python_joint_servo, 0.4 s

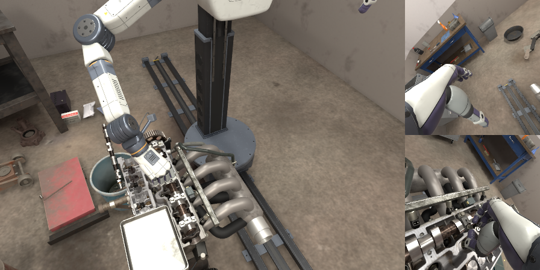R joints -5 65 -21 80 99 -35 -55, 434 -480 745, -1 0 -100, 85 52 -1, 7, tips 17 32 106, 18 63 108, 7 44 74, -10 40 66, -21 39 60. L joints 88 3 -49 77 40 -110 50, 625 -13 1258, 0 0 -100, -100 0 0, 96, tips 15 12 123, 21 -106 124, 4 -106 125, -13 -107 122, -28 -104 102. Torso joints 751. Base. Camera 920 -562 1474, -61 29 -74, 44 90 -1
right.servo_j([-0.087, 1.126, -0.363, 1.404, 1.736, -0.603, -0.953])
right.gripper.move(0.007)
right.move_thumb(0.017, 0.032, 0.106)
right.move_index(0.018, 0.063, 0.108)
right.move_middle(0.007, 0.044, 0.074)
right.move_ring(-0.010, 0.040, 0.066)
right.move_little(-0.021, 0.039, 0.060)
left.servo_j([1.540, 0.053, -0.852, 1.344, 0.701, -1.913, 0.870])
left.gripper.move(0.096)
left.move_thumb(0.015, 0.012, 0.123)
left.move_index(0.021, -0.106, 0.124)
left.move_middle(0.004, -0.106, 0.125)
left.move_ring(-0.013, -0.107, 0.122)
left.move_little(-0.028, -0.104, 0.102)
torso.move(0.751)
base.move(0.000, 0.000, 0.000)

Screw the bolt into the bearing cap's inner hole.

right.servo_j([0.241, 0.974, -0.420, 1.069, 1.782, -1.237, -1.738])
right.move_thumb(0.017, 0.031, 0.106)
right.move_index(0.018, 0.062, 0.108)
left.servo_j([1.540, 0.053, -0.851, 1.341, 0.702, -1.912, 0.868])
